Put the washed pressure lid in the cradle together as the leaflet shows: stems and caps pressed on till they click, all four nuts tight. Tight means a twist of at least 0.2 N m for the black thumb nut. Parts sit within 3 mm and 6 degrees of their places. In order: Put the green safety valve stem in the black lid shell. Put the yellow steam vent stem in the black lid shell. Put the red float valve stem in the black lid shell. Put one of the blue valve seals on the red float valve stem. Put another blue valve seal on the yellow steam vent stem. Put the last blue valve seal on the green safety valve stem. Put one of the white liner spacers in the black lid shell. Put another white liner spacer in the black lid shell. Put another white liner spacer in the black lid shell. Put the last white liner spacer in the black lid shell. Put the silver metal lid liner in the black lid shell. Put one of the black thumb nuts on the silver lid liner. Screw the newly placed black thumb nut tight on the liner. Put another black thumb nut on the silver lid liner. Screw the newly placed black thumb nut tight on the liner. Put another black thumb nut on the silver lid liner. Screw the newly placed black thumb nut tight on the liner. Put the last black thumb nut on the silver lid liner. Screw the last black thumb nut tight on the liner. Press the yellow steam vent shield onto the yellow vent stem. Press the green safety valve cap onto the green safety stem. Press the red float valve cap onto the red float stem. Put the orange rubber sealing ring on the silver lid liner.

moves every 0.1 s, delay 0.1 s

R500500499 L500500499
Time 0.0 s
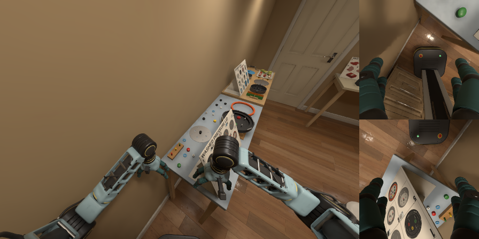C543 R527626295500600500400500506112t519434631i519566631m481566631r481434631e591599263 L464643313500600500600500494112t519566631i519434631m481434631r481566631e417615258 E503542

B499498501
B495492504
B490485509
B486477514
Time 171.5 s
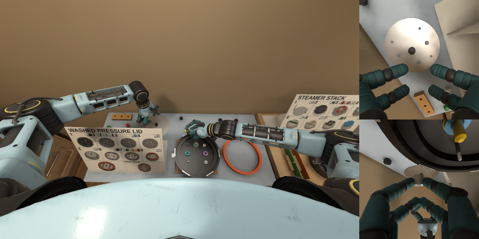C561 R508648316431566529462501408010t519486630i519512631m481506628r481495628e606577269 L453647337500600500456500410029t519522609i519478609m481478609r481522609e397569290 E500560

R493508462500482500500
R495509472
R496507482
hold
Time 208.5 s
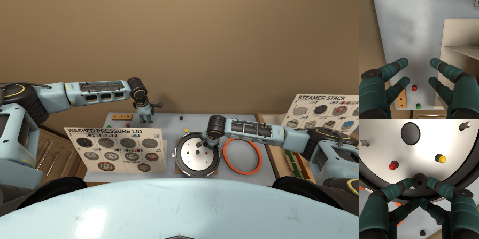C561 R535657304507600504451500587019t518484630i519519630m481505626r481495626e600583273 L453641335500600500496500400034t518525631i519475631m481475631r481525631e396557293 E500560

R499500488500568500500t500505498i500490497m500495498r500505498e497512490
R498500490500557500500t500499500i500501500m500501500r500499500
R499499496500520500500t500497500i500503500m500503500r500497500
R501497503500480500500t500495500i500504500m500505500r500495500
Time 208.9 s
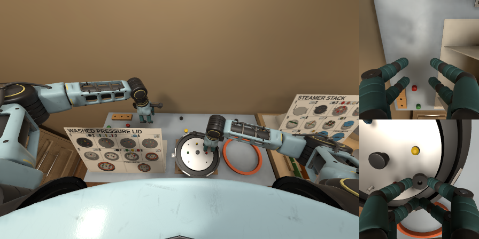C561 R535657300508600497530501595021t518483630i519520631m481506627r481494627e599588269 L453641335500600500496500400034t518525631i519475631m481475631r481525631e396557293 E500560

R502497508501449500500t500494500i500505500m500511502r500489502
R501498510501435500500t500496500m500512503r500488503
R498499510500429500500i500499500m500510503r500489503e501485514
R496499509500427499500i500498500m500507502r500493502e501485515
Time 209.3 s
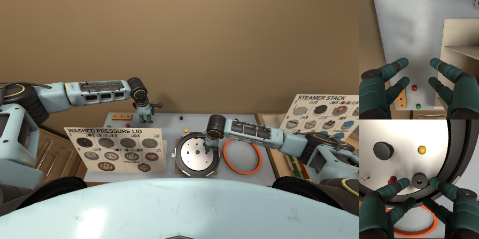C561 R536657302508600501490500599032t518477631i519525631m481516629r481485629e599585271 L453641335500600500496500400034t518525631i519475631m481475631r481525631e396557293 E500560

R494499508500426500500r500496501e501485514
R492500506500426500500m500503501r500497501e501486512
R491499504500427500500
R490499501500427500500t501504500i500495500m500496500r500504500
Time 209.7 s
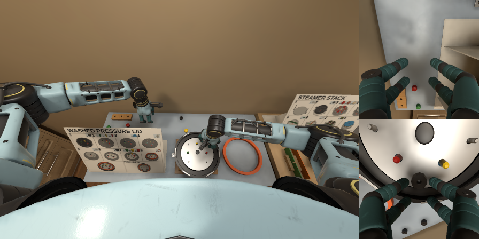C561 R534656305506600507423500564031t518476631i519523631m481522630r481478630e600580275 L453641335500600500496500400034t518525631i519475631m481475631r481525631e396557293 E500560

R490500499500431500500m500496500
R491501498500442500500i500495500m500496500r500505500
R497501499500479500500t500504500i500501500m500496500r500504500
R503501500500519500500m500496500r500503500
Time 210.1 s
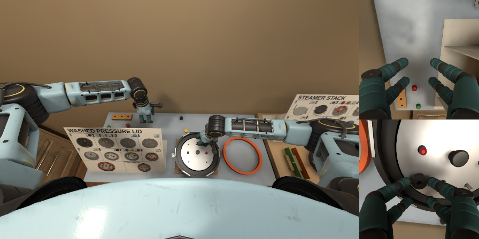C561 R530657306498600509403500476024t519480631i519520631m481519631r481481631e600577278 L453641335500600500496500400034t518525631i519475631m481475631r481525631e396557293 E500560

R508501499500551500500i500493498m500495498r500505498e499508495
R509500497500566500500t500511495i500478491m500482492r500518492
R510500495500572500500t500520491i500466483m500471484r500529484
R509500493500573500500t500523489i500464480m500472483r500528483
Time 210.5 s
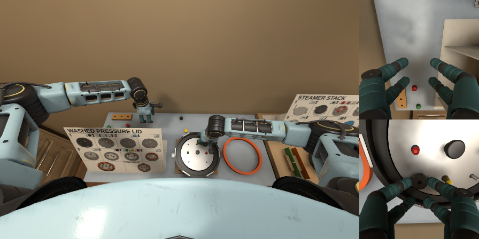C561 R531657306501600509400500505022t519481631i519520631m481514630r481486630e600579277 L453641335500600500496500400034t518525631i519475631m481475631r481525631e396557292 E500560

R508499492500574500500t500524489i500464480r500523486
R506499490500574499500m500478486e498513490
R504499489500574499500e497512491
R502499489500573499500t500518492i500472486m500483490r500517490e497512490
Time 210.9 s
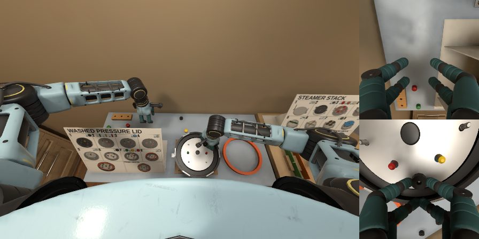C561 R535657304507600505441500581019t519483630i519518630m481505626r481495626e599583273 L453641335500600500496500400034t518525631i519475631m481475631r481525631e396557292 E500560

R500499489501569500500t500506498i500490497m500494497r500506497e498512489
R499499491501558500500t500499500i500501500m500501500r500499500
R499498496500521500500t500497500i500503500m500503500r500497500
R501498502500481500500t500496500i500504500m500504500r500496500
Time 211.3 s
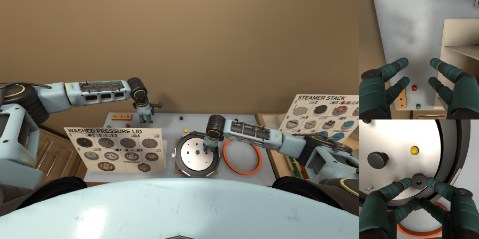C561 R535657300508600497530500595022t519481630i519519631m481507627r481494627e599588269 L453641335500600500496500400034t518525631i519475631m481475631r481525631e396557293 E500560

R501498507500449500500
R500498510500434500500t500499500i500501500m500506501r500493501
R498499510500428500500m500509503r500490503e502485514
R497499509500427500500t500499501i500501500m500510503r500489503e502484513
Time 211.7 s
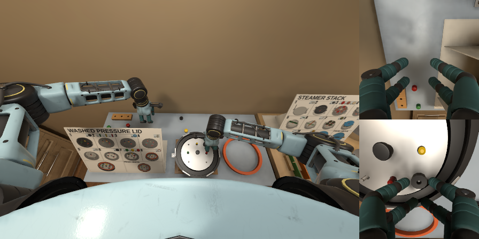C561 R536657302509600501490500599029t519478630i519523631m481511627r481490627e599586271 L453641335500600500496500400034t518525631i519475631m481475631r481525631e396557293 E500560

R495499507500427500500m500508503e502485512
R493499505500427500500m500506502r500494502e501486511
R491499503500426500500e501487511
R490500502500427500500t500505500i500495500m500496501r500503501e500487511
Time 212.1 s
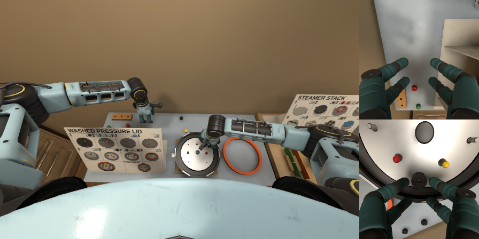C561 R534657305505600507417500555031t518477631i519523631m481521630r481479630e600580275 L453641335500600500496500400034t518525631i519475631m481475631r481525631e396557293 E500560

R490500500500431500500m500496500
R491501498500439500500t500505500i500495500m500496500r500505500
R494501497500459500500t500502499i500496499m500496499r500504499
R497500498500479500500t500511495i500482493m500484493r500516493
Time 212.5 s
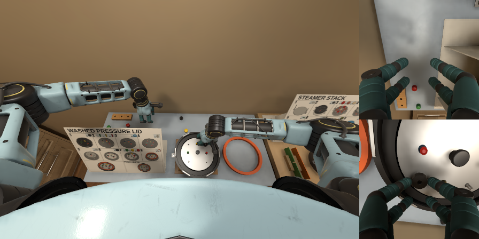C561 R530657306498600509403500475024t519481631i519521631m481518631r481482631e600576278 L453641335500600500496500400034t518525631i519475631m481475631r481525631e396557293 E500560

Rt500518492i500471486m500474487r500525487
Rt500516493i500474488m500480490r500520490
Rt500509497i500484494m500497499r500502499
Rt500505498i500489496m500502501r500498501
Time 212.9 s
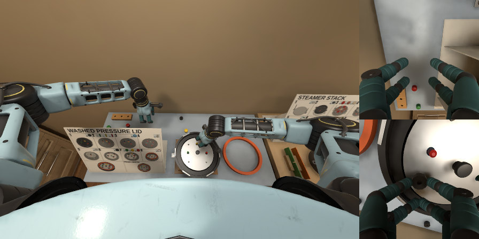C561 R529657306496600508410500457020t519483630i519519631m481505626r481494626e600576279 L453641335500600500496500400034t518525631i519475631m481475631r481525631e396557293 E500560

R500499499r500498501
R501499500500511500500t500508497i500485494m500498499r500502499
R504500500500530500500t500509497i500484494m500496498r500504498
R507500500500550500500t500511497i500482494m500494498r500506498
R510500499500563500500t500512496i500481492m500493497r500507497
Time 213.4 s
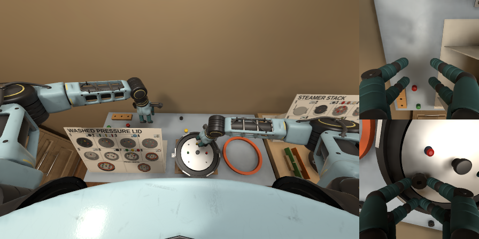C561 R530657306498600508405500470021t519482630i519519630m481507627r481493627e600576278 L453641335500600500496500400034t518525631i519475631m481475631r481525631e396557293 E500560

R511500497500570500500t500515495i500477491m500490496r500510496e500511491
R510499494500573500500t500517493i500474488m500487493r500513493e499510492
R509499492500574500500t500519492i500470485m500484491r500516491
R508499491500574500500t500521490i500467482m500481488r500519488
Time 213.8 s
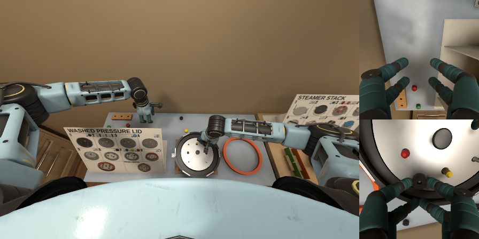C561 R533657306503600508407500537020t519483630i519519631m481506627r481494627e600580275 L453641335500600500496500400034t518525631i519475631m481475631r481525631e396557293 E500560

R506499490500573500500t500523489i500464479m500479486r500522486
R503499489500573499500
R501499489500571499500t500512496i500480492m500489494r500511494
R499500490500567500500t500499500i500501500m500500501r500499500e497511491
